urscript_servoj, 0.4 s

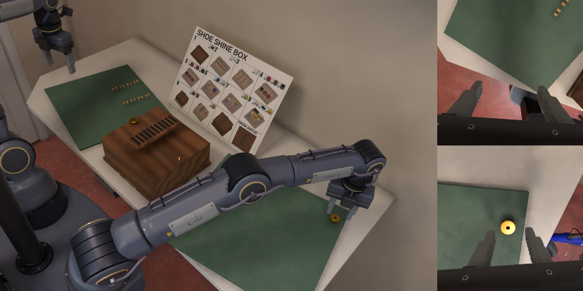R joints 19 62 -31 23 10 88 -51, 612 -505 957, -1 0 -100, 34 -94 -1, 44. L joints -2 0 -22 94 -19 80 -2, 356 406 1120, 0 0 -100, 26 -96 0, 80. Torso joints 530. Base. Camera -108 -627 1825, 55 44 -71, 66 -75 5
servoj([0.3251, 1.0878, -0.5432, 0.3993, 0.1812, 1.5300, -0.8933]) # right
rq_move(153) # right
servoj([-0.0409, -0.0016, -0.3757, 1.6420, -0.3370, 1.3919, -0.0270]) # left
rq_move(69) # left
set_torso([0.530])
set_base([0.000, 0.000, 0.0000])

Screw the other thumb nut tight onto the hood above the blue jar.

servoj([0.3065, 1.0750, -0.5456, 0.4831, 0.1750, 1.4543, -0.8951]) # right
